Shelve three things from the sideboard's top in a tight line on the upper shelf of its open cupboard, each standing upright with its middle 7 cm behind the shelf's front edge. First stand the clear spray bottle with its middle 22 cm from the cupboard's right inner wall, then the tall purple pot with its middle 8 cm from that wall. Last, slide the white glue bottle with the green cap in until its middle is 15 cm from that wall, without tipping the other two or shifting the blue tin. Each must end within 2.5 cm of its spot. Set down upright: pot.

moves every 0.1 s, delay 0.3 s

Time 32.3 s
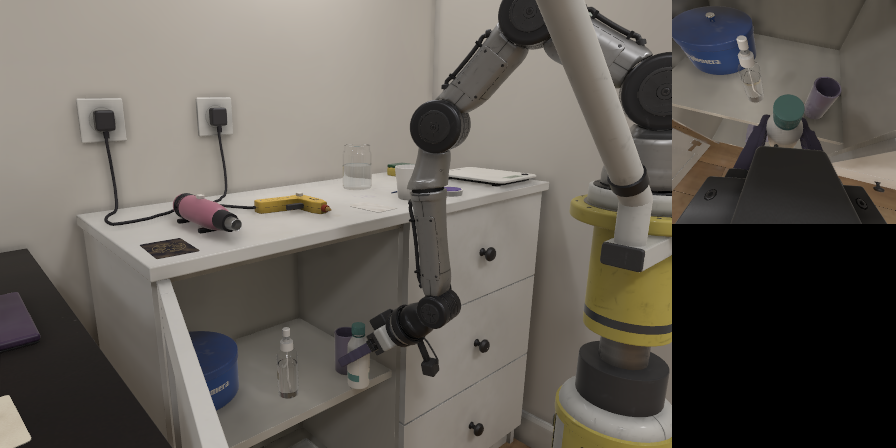C514 R506623473443564551567500574040e540509441

hold
R495502504
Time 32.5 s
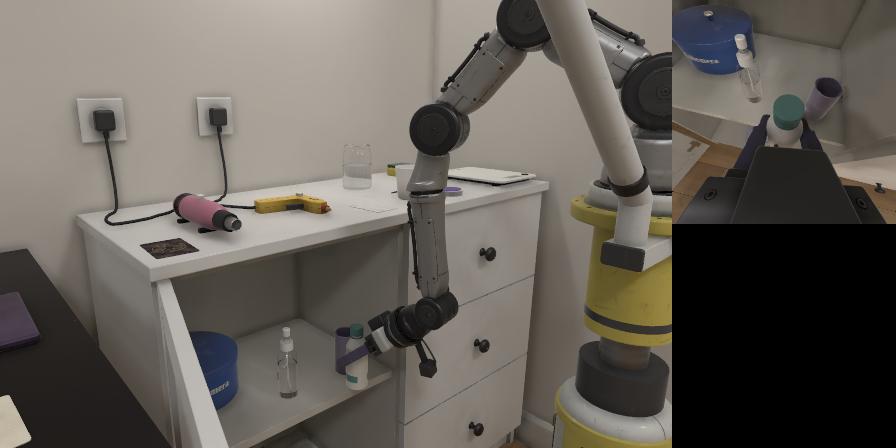C514 R506623473443564551567500574040e540510442

R489505510
R481508516
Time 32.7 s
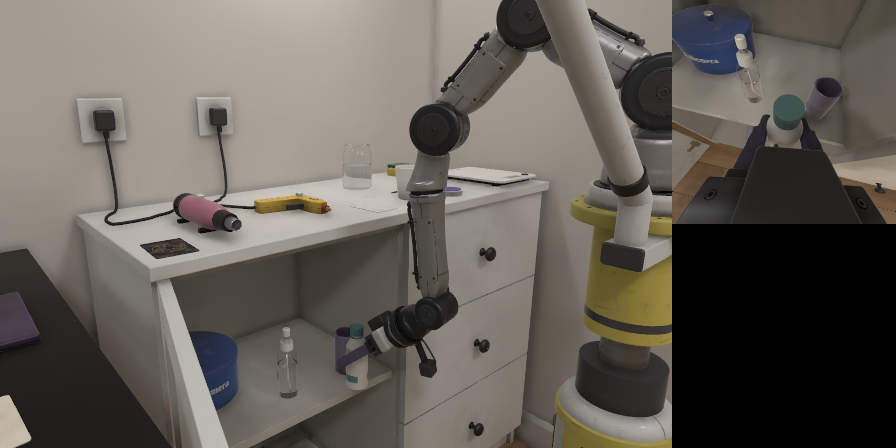C514 R506623473443564551567500574040e540510442

R476510521
R475508522
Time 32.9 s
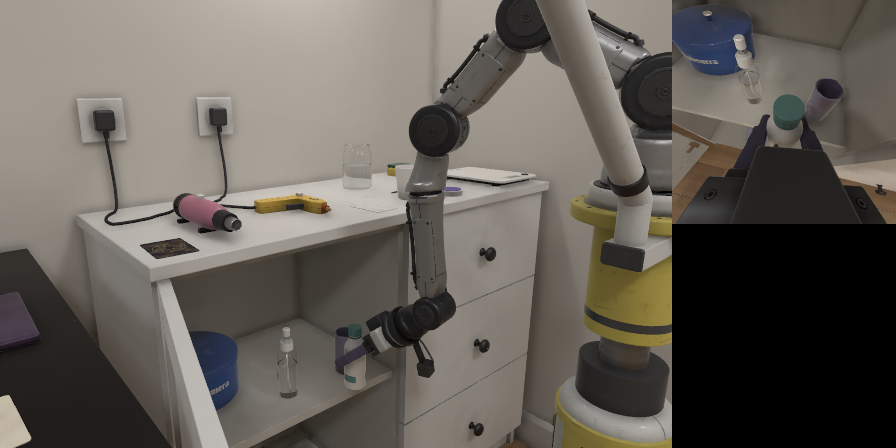C514 R504624475443564551567500574040e540510442

R477506520
R479504518
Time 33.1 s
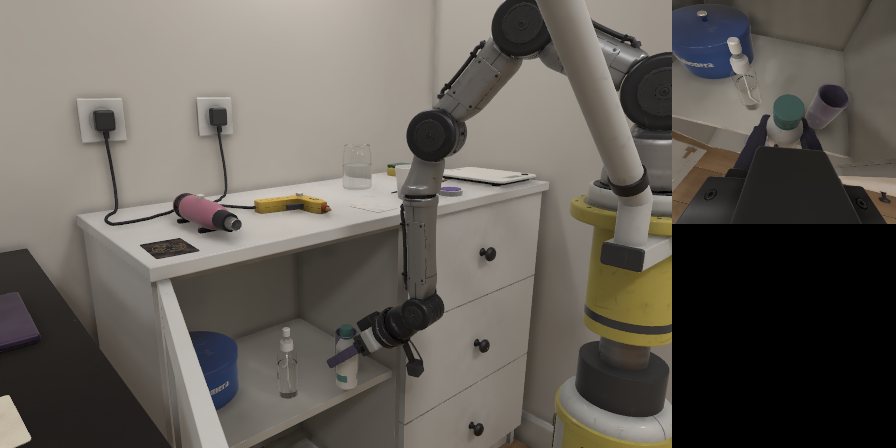C514 R499626479443564551567500574040e539512444

R483503515
R488504511
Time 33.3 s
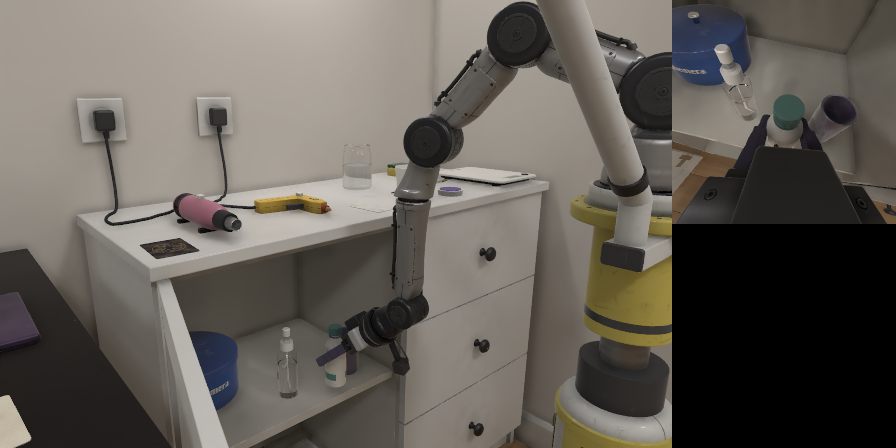C514 R494628484443564551567500574040e539515446

R493507506
R496507503
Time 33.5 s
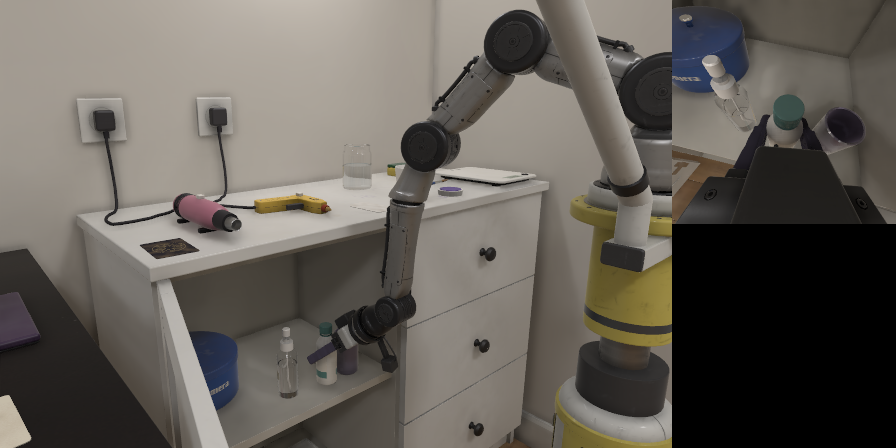C514 R489629489443564551567500574040e538517448

R499505501
R500503500
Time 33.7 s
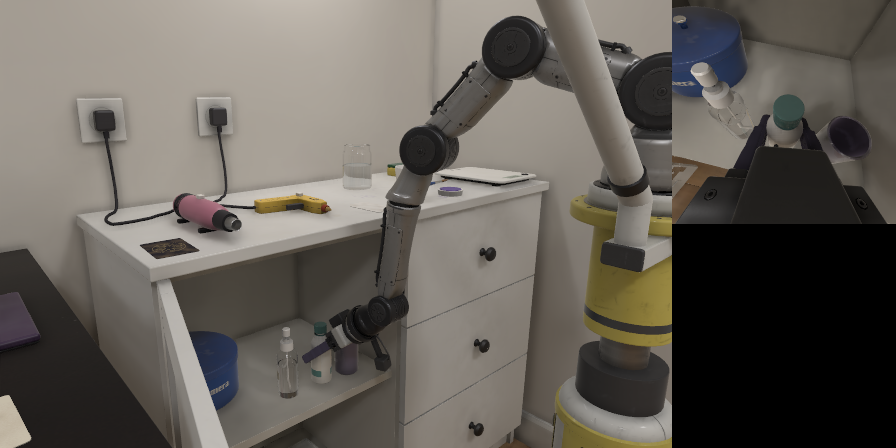C514 R487631490443564551567500574040e537519449

hold
hold
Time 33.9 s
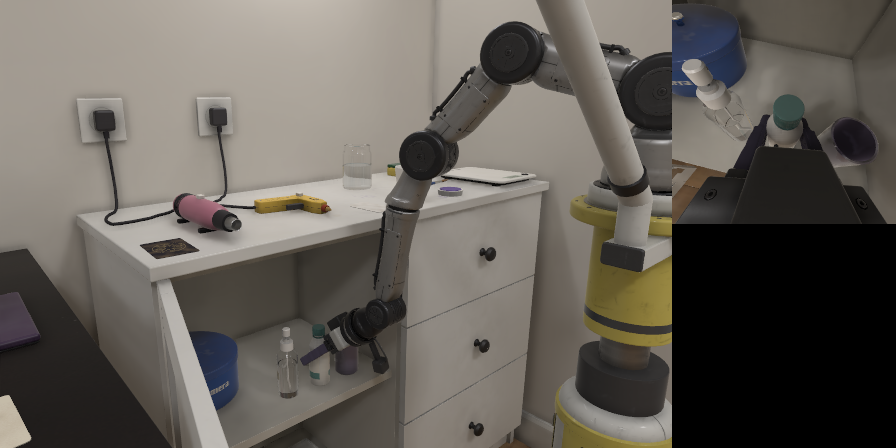C514 R487632490443564551567500574040e537520449

R500501500500500500515
hold
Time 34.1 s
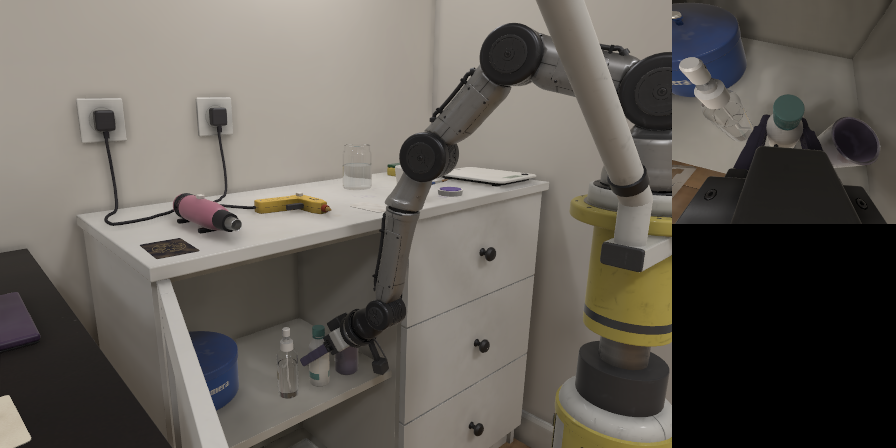C514 R487632491443564551567500574040e538521449

hold
hold
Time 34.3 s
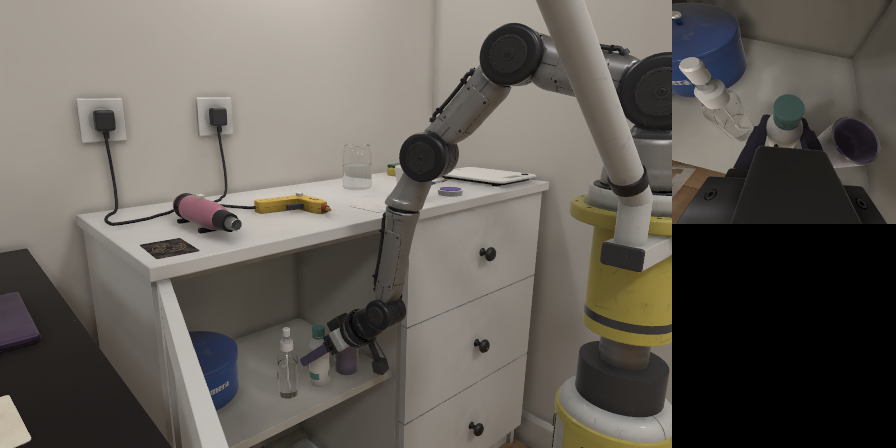C514 R487632491443564551567500574045e538521449

R501500499
R503499497
